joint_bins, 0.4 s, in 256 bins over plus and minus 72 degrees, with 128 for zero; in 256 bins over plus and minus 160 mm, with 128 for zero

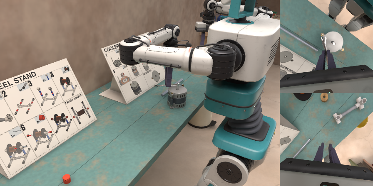R joints 137 85 -121 123 -78 101 92, 331 -380 178, 0 0 -100, -80 -60 0, 20. L joints 88 14 -86 107 90 -94 138, 358 -5 101, 0 0 -100, -70 71 0, 9. Torso joints 375. Base. Camera -172 991 618, 51 -73 -45, -82 -58 0

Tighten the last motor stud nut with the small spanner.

128 128 128 128 128 128 128 41 127 125 127 127 127 128 130 0 128 128 128 128
